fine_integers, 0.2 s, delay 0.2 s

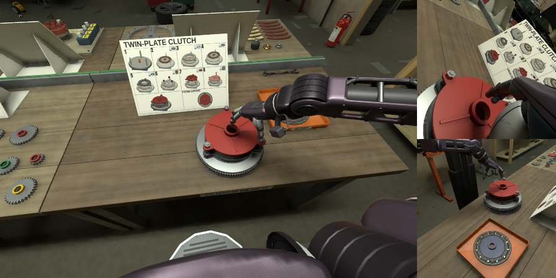R 405 -178 1034, -1 0 -100, 79 61 0, 81, tips 13 -11 103, 20 89 104, 6 89 105, -8 34 55, -17 33 50. Base. Head -10 55. Camera 122 -16 1428, 56 -10 -82, -17 -98 0
40477,-17810,103426,-13774,-28171,36,8060,1293,-1078,10309,2029,8895,10407,555,8933,10549,-797,3423,5508,-1742,3312,4981,0,0,0,-1740,9599

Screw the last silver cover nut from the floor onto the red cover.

39182,-22654,103473,-11392,-29167,-45,8060,1318,-1042,10366,2026,8913,10401,552,8952,10546,-795,3424,5475,-1735,3315,4921,0,0,0,-1744,9598
